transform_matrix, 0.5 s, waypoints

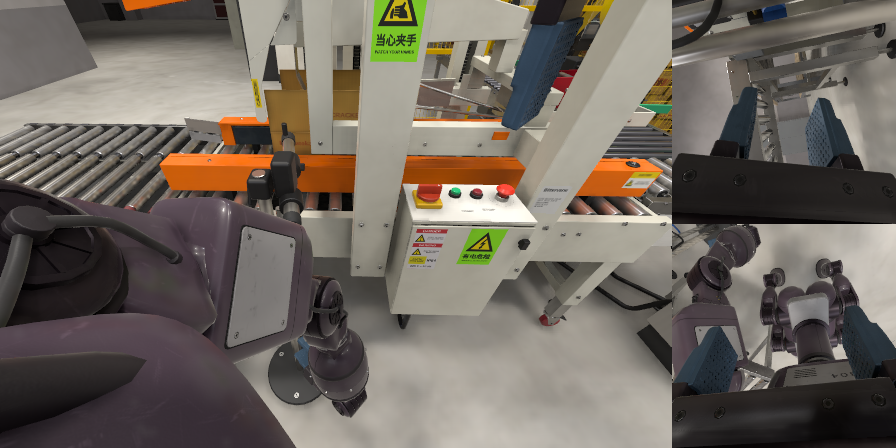R 507 53 1129, 0 0 -100, 0 -100 0, 94. L 475 373 420, -2 100 -7, -36 -8 -93, 45. Camera 303 61 1182, 52 54 -66, 72 -69 0
right matrix: 1.000 -0.002 0.003 0.507 -0.002 -1.000 -0.002 0.053 0.003 0.002 -1.000 1.129; gripper: 0.094
left matrix: 0.934 -0.357 -0.020 0.475 -0.007 -0.075 0.997 0.373 -0.358 -0.931 -0.073 0.420; gripper: 0.045

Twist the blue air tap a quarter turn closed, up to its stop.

right matrix: 1.000 -0.002 0.003 0.508 -0.002 -1.000 -0.003 0.053 0.003 0.003 -1.000 1.129
left matrix: 0.601 -0.733 0.318 0.422 -0.267 0.191 0.945 0.485 -0.754 -0.652 -0.081 0.393
